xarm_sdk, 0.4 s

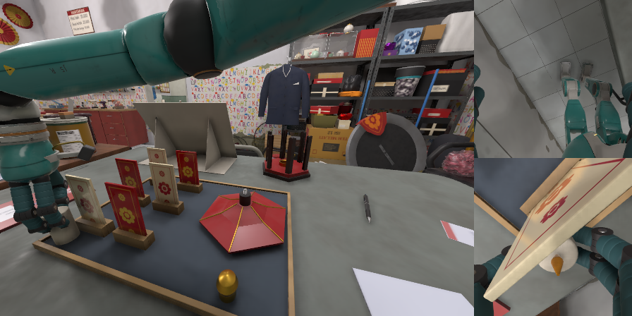R 590 -5 64, 0 0 -100, -97 24 0, 28, tips 0 -21 145, 12 23 146, -12 23 147. L 426 236 332, 0 0 -100, 0 -100 0, 126, tips 0 75 145, 12 -74 147, -12 -74 147. Base. Head -46 20. Camera 168 -67 271, 66 -67 -34, -72 -70 0
right.set_servo_cartesian([589.6, -4.5, 63.7, -179.9, 0.3, -103.7])
right.set_gripper_position(186)
right.move_thumb(0.0, -21.4, 145.1)
right.move_index(11.5, 23.3, 146.5)
right.move_middle(-11.5, 23.2, 146.5)
left.set_servo_cartesian([426.1, 236.3, 332.2, 179.9, 0.0, 0.0])
left.set_gripper_position(850)
left.move_thumb(0.0, 75.1, 145.4)
left.move_index(11.5, -74.1, 146.5)
left.move_middle(-11.5, -74.1, 146.5)
base.move(0.0, 0.0, 0.0)
head.move(-45.8, 19.9)

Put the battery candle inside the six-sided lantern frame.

right.set_servo_cartesian([589.2, -2.3, 125.3, -179.9, 0.3, -103.7])
right.set_gripper_position(85)
right.move_thumb(0.0, -9.0, 140.5)
right.move_index(11.5, 12.4, 143.5)
right.move_middle(-11.5, 12.4, 143.6)
left.set_servo_cartesian([426.1, 236.1, 332.0, 179.9, 0.0, 0.0])
base.move(0.0, -0.1, 0.0)
